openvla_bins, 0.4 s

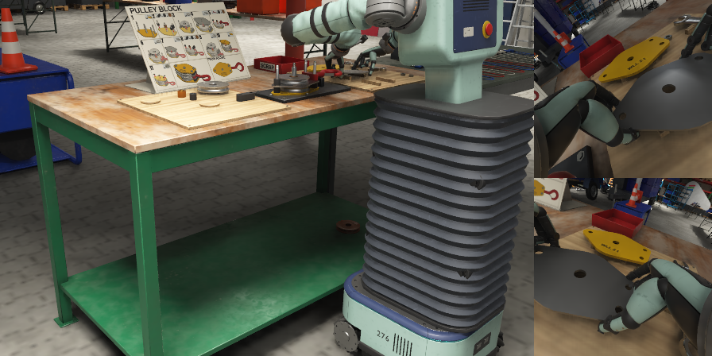R 358 -403 2144, -39 92 0, -66 -27 70, 50, tips 12 -1 104, 12 86 105, 5 37 53. L 252 -373 2059, 21 83 52, 66 27 -70, 17, tips 12 -19 104, 13 -60 105, 5 -37 57. Base. Camera 1248, 1 -94 -35

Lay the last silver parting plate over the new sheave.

128 125 127 128 128 128 109 128 128 128 128 128 128 128 128 128 129 125 127 128 128 128 54 128 128 128 128 127 128 128 128 129 128 128 128
